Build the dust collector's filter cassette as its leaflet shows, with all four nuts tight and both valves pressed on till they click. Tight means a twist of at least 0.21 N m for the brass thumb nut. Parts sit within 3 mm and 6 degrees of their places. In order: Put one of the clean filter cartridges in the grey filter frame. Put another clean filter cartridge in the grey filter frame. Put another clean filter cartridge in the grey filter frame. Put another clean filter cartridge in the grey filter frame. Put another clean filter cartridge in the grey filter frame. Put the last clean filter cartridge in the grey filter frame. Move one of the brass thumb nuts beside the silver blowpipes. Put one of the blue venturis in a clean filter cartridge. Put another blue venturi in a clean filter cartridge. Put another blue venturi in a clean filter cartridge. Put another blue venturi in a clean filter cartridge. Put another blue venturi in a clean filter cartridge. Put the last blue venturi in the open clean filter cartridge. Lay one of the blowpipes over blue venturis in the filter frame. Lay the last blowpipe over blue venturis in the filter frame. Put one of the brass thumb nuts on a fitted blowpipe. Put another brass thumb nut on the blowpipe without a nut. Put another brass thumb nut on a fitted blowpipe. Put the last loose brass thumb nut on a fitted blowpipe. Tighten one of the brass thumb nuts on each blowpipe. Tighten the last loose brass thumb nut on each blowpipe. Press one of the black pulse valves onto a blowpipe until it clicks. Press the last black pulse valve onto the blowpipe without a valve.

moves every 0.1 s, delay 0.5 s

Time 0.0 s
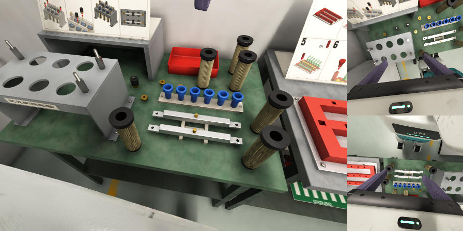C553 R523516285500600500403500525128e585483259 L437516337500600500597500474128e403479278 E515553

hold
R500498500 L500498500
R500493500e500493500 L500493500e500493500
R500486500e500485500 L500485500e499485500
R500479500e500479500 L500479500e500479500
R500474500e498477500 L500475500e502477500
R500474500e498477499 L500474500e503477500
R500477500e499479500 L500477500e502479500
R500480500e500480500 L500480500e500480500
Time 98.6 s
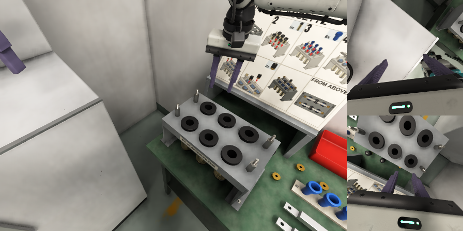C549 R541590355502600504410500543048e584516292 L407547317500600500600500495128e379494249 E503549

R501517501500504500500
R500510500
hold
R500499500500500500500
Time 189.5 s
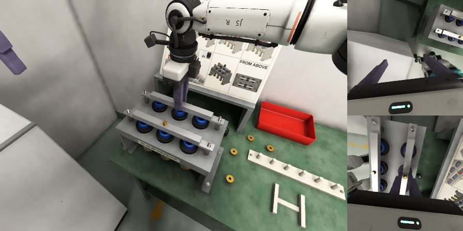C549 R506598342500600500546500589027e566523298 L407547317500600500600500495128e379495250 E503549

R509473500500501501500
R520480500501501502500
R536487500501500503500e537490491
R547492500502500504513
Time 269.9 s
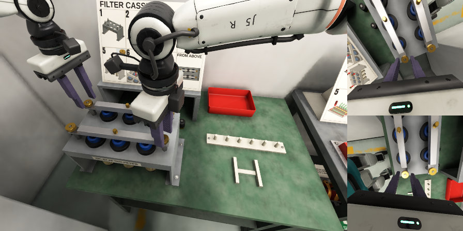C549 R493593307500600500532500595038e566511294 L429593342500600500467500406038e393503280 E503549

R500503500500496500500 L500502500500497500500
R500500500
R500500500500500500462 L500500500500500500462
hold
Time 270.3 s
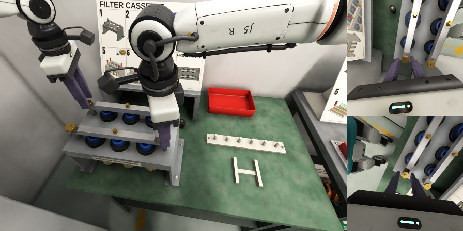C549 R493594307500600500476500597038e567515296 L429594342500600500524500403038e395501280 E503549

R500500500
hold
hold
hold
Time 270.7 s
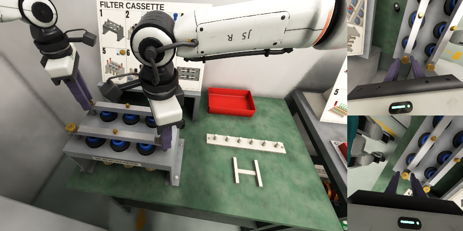C549 R493595307500600500469500595038e567517296 L429595342500600500530500405038e394503280 E503549

R500500500500502500500 L500500500500502500500
R500500500500513500500 L500500500500513500500
R500500500500524500500 L500500500500524500500
R500500500500529500500 L500500500500529500500
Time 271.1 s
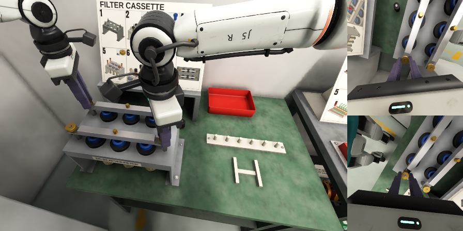C549 R493595307500600500469500595026e567517296 L429595342500600500530500405026e394503280 E503549

R500500500500531500500e498491497 L500500499500530500500
R500500500500531500500 L500500500500531500500
R500500500500531500500 L500500500500532500500
R500500500500531500500 L500500500500531500500
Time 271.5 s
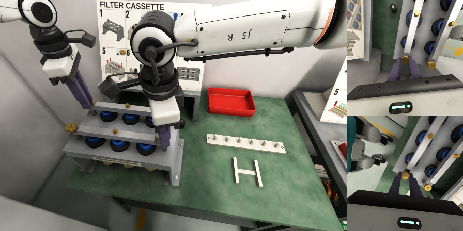C549 R493595307500600500482500598026e567516296 L429595342500600500517500402026e394503280 E503549

R500500500500529500500 L500500499500528500500
R500500500500518500500 L500500499500518500500
hold
hold
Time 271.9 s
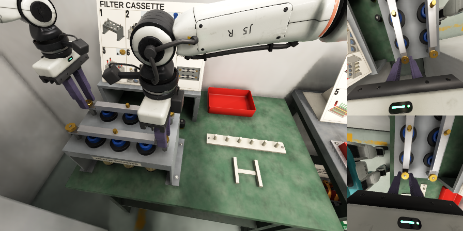C549 R493595307500600500526500596028e566513295 L429595342500600500473500404028e392506280 E503549

R500500501501507500500 L500501500500508500500
R500500501501514500500 L500501500500514500500
R500500500500511500500 L500500500500510500500
hold
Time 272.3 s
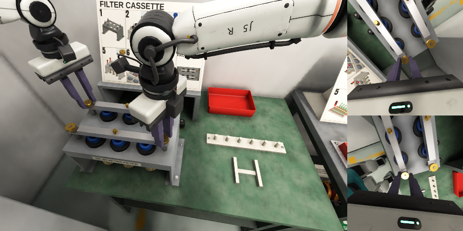C549 R493595307500600500557500582027e566511294 L429595342500600500443500418026e391507280 E503549

hold
R500500500500499500514 L500500500500501500514
R500500500500499500513 L500500500500501500513
hold
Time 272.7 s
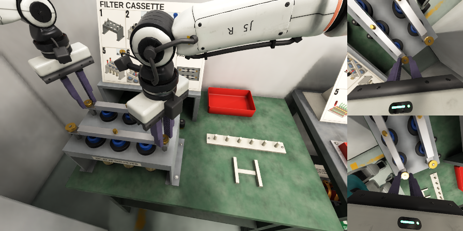C549 R493595307500600500567500575026e566510294 L429595342500600501433500425026e391508280 E503549

hold
hold
hold
hold
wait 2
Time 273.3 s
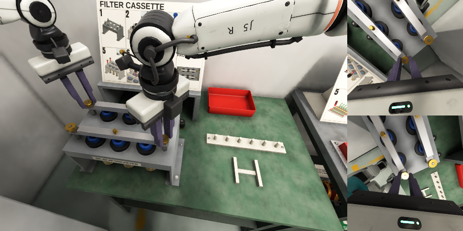C549 R493595307500600500568500574025e566510294 L429595342500600500432500426025e391508280 E503549

hold
R500500500500486500500 L500500500500485500500
R500500500500472500500 L500500500500470500500
R500500500500467500500 L500500500500464500500
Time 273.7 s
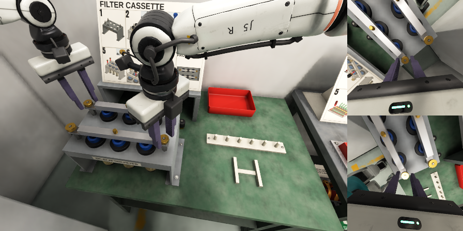C549 R493595307500600500567500574038e566510294 L429595342500600500432500426038e390508280 E503549

R500499500500469500500 L500500500500466500500
R500500500500481500500 L500500500500479500500
hold
hold
R500500500500500500462 L500500500500500500462
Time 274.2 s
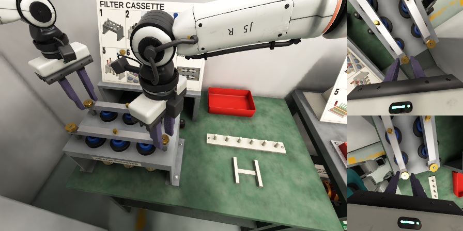C549 R493595307500600500551500586039e566512295 L429595342500600500450500413038e391507280 E503549

hold
hold
hold
hold
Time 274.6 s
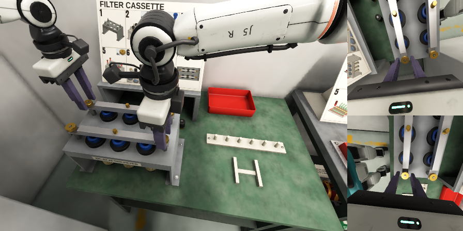C549 R493595307500600500523500597038e567514295 L429595342500600500480500402038e392506280 E503549

hold
R500500500500501500500 L500500500500501500500
R500500500500506500500 L500500500500506500500
R500500500500511500500 L500500500500511500500
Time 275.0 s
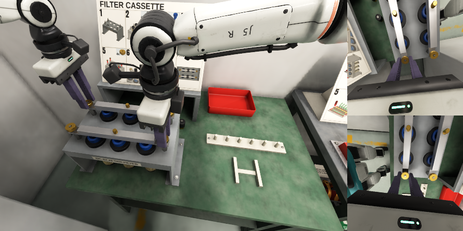C549 R493595307500600500523500597027e567514295 L429595342500600500481500402027e392505280 E503549

R500500500500509500500 L500500500500509500500
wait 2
R500500500500500500515 L500500500500501500515
R500500500500500500511 L500500500500501500511
hold
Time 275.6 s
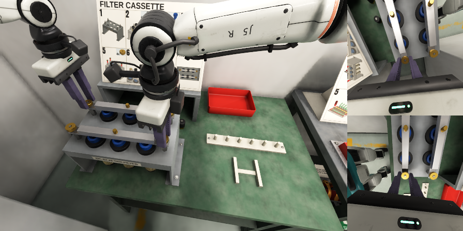C549 R493595307500600500530500595027e566513295 L429595342500600500473500404027e392506280 E503549

hold
hold
hold
R500500500500497500500 L500500499500496500500
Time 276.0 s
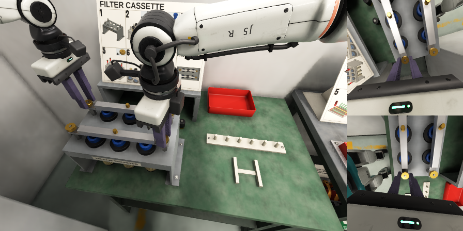C549 R493595307500600500533500594027e566513295 L429595342500600500470500405028e392506280 E503549

R500500500500481500500e500500500 L500500499500478500500
R500500500500466500500 L500500500500463500500
R500500500500474500500 L500500501500472500500
R500500500500490500500 L500500501
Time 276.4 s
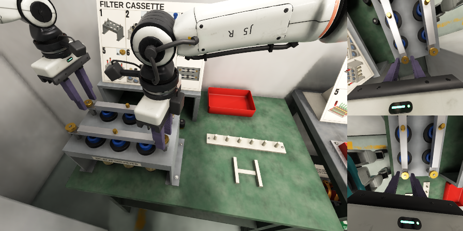C549 R493595307500600500533500594038e566513295 L429595342500600500470500405038e392506280 E503549

hold
R500500500500500500462 L500500500500500500462
hold
hold
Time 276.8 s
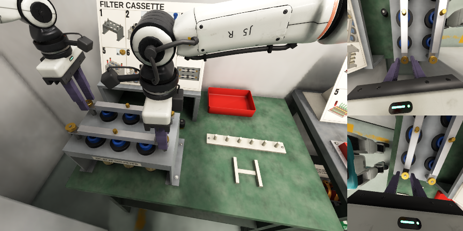C549 R493595307500600500501500600038e567514295 L429595342500600500505500400038e393505280 E503549

hold
hold
hold
R500500500500501500500 L500500500500501500500
R500500500500505500500 L500500500500505500500
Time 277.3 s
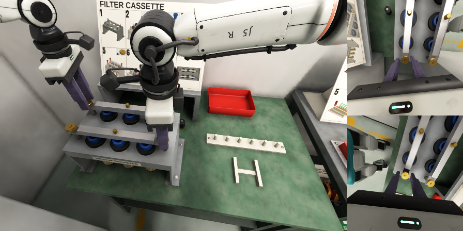C549 R493595307500600500497500600037e567515295 L429595342500600500508500400038e393504280 E503549

R500500500500508500500 L500500500500508500500
R500500500500507500500 L500500500500506500500
hold
hold
R500500500500501500515 L500500500500502500515
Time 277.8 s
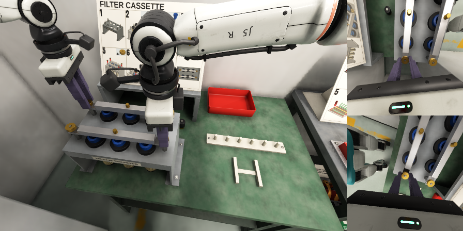C549 R493595307500600500498500600025e567515295 L429595342500600500508500400025e393504280 E503549

R500500500500501500513 L500500500500502500513
hold
hold
hold
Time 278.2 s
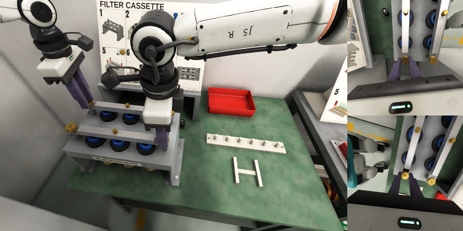C549 R493595307500600500505500600026e567514295 L429595342500600500501500400025e393505280 E503549

hold
R500498500 L500497499
R500492500 L500485499
R500485500 L499471498
R500482500 L494461493
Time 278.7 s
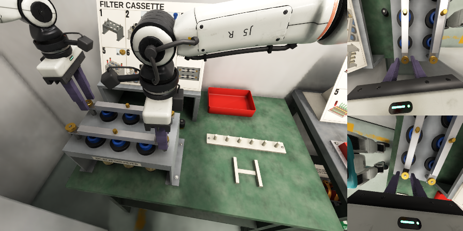C549 R493595307500600500506500600041e567514295 L429595342500600500500500400040e393505280 E503549

R500483500 L487456487
R500490500 L481456481
L478459476
L475463473
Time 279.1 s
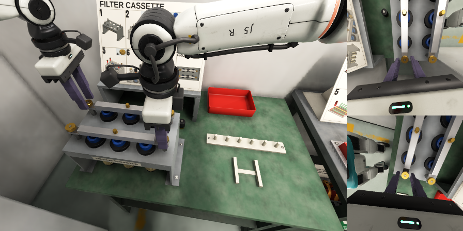C549 R493594307500600500506500600039e567514295 L429593342500600500500500400038e393504279 E503549

L473466472
L472470471
L473475472
L479488478
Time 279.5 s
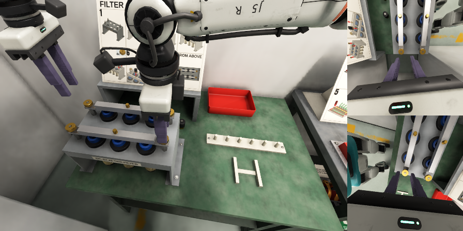C549 R493587307499600500506500600039e567511294 L424574337500600501500501400038e388499271 E503549

L486500486
L493504494
hold
hold
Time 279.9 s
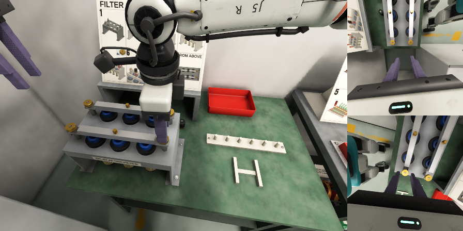C549 R493587307499600500506500600039e567511294 L413559325500600501500501400038e379498257 E503549

hold
B500500505
B500500517
B500500534
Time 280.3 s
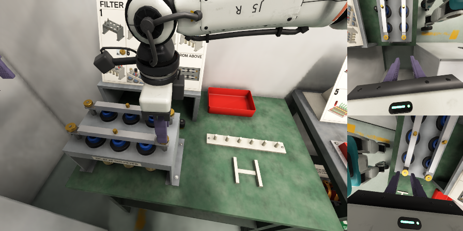C549 R493587307500600500506500600039e567511294 L407557318500600501500501400038e375502251 E503549

R499499499 L498499498 B500500550
R498499499 L498499498500499500500 B500500560
B500500564
B500500561
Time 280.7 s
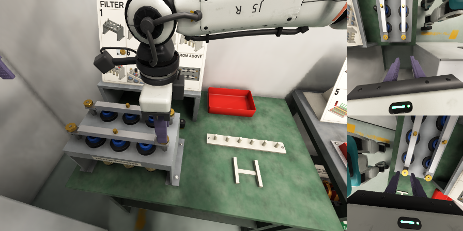C549 R493587307500600500506500600039e567511294 L406557318500600500500500400038e375502251 E503549

B500500552
B500500539
B500500521
R501500501 L501500501
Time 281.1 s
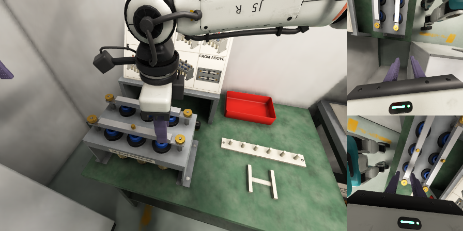C549 R493587307500600500506500600039e567511294 L406556317500600500500500400038e375502250 E503549

R502501501 L502501501
hold
L500500500
hold
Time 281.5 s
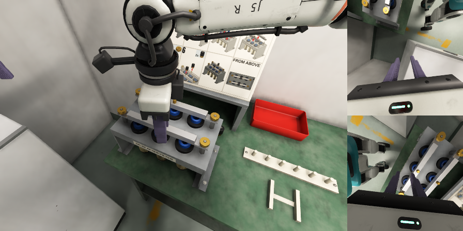C549 R493587307500600500506500600039e567511294 L406556318500600500501500400038e375502250 E503549

L500500500500501500500
hold
hold
R513496509500495500500
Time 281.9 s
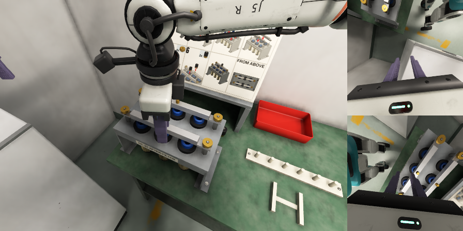C549 R493587307500600500506500600039e567511294 L406557318500600500501500400038e375502251 E503549

R526493518500489500516
R536492525500485500500
R541492528500483500500
R543493529500483500500
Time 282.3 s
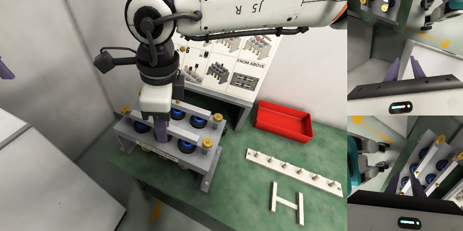C549 R493587307500600500506500600039e567511294 L406557318500600500500500400038e375502251 E503549

R543496530500483500500
R543500530500482499500
R543504529501482499500
R542510529501483499500
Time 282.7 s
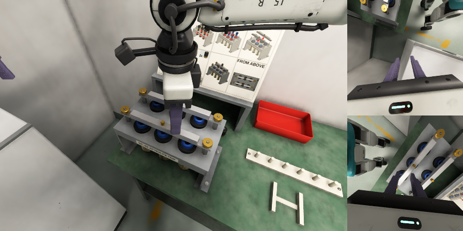C549 R503585314499600500492500600042e575512293 L406557318500600500500500400038e375502251 E503549

R541514529500483499500e514509496
R538521527500482499500
R535528524501482500500
R530536521501482500500
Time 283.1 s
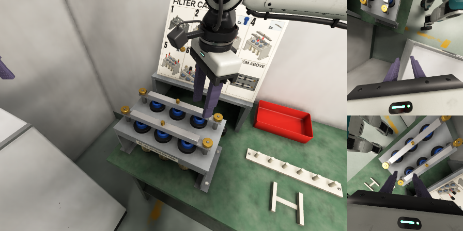C549 R522583327499600499466500594055e588516291 L406557318500600500500500400038e375502251 E503549

R525541518500483500500
R519546513500483499500
R514549510501482499500
R508549506501483500500
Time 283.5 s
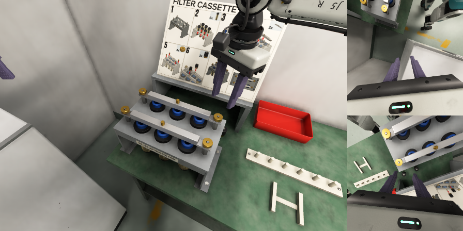C549 R540589339500600499442500582055e595521289 L406557318500600500500500400038e375502251 E503549

R504546503501485500500
R502536501501490500500
R500523501501495500500
R499511501
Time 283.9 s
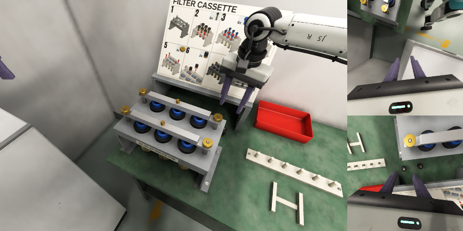C549 R551607347500600499423500564055e598531289 L406557318500600500500500400038e375502251 E503549

hold
hold
hold
hold
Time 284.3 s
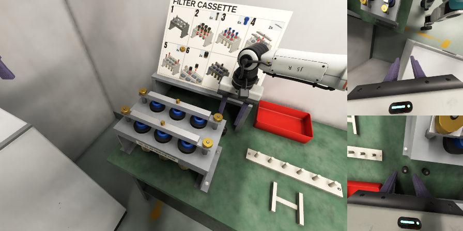C549 R554627349500600499411500546055e597541290 L406557318500600500500500400038e375502251 E503549

hold
R500499500
hold
hold
hold
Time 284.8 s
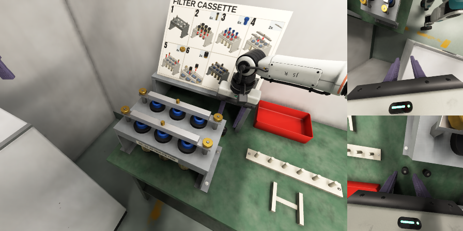C549 R554629349500600500410500544055e596542290 L406557318500600500500500400038e375502251 E503549

R500512500
R500524500
R500528500
R500524500500500500460
R500516500500500500460
R500508500500500500460
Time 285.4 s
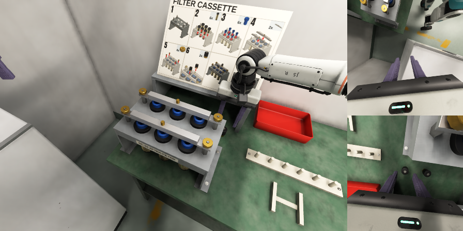C549 R554629349500600500410500544055e596542290 L406557318500600500500500400038e375502251 E503549

R500503500
R500501500500500500460
R500500500500500500490
R500500500500500500490
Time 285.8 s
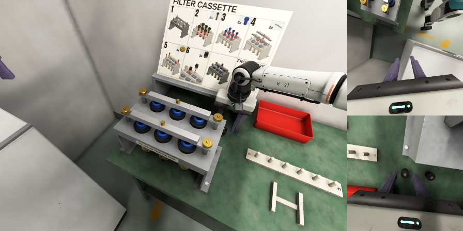C549 R554640349500600500410500545055e594548291 L406557318500600500500500400038e375502251 E503549

R500500500500500500490
hold
hold
hold
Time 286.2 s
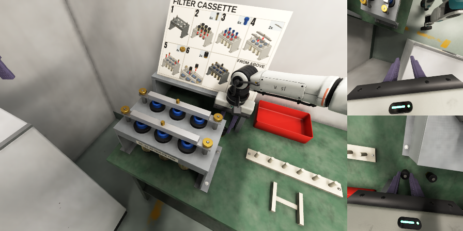C549 R554642349500600500410500545030e594549291 L406557318500600500500500400038e375502251 E503549

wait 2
R500484500
R499467500e506479499
R498453499
R496448497
R493445497
R489446496
R486447493
R482449491
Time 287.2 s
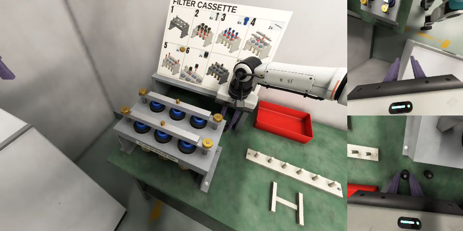C549 R553633349500600500410500544030e595545290 L406557318500600500500500400038e375502251 E503549

R477451489
R471454487
R467459484e484476502
R463463482500500500500
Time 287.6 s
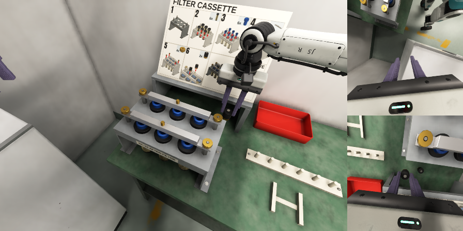C549 R550609347500600500410500545030e597534290 L406557318500600500500500400038e375502251 E503549

R460468481
R457473480
R455477479
R454479478
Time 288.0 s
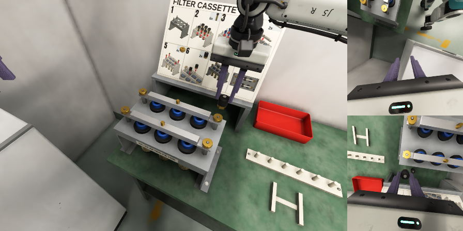C549 R539588342500600500410500545030e594524290 L406557318500600500500500400038e375502251 E503549

R453480478
R453483478
R456489479
R462497482e471493500
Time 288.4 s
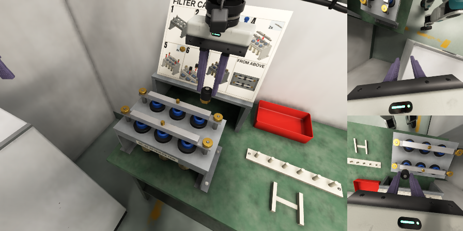C549 R521574333500600500411500545030e585515291 L406557318500600500500500400038e375502251 E503549

R477506489
R491513496
R499515500
R500513500
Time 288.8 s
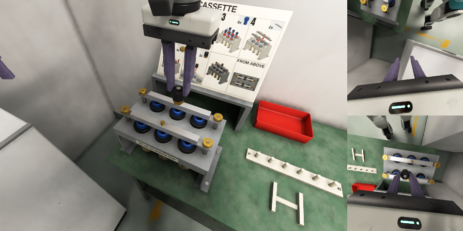C549 R501567324500600500410500545030e570509293 L406557318500600500500500400038e375502251 E503549

R500507500
R500502500
hold
hold
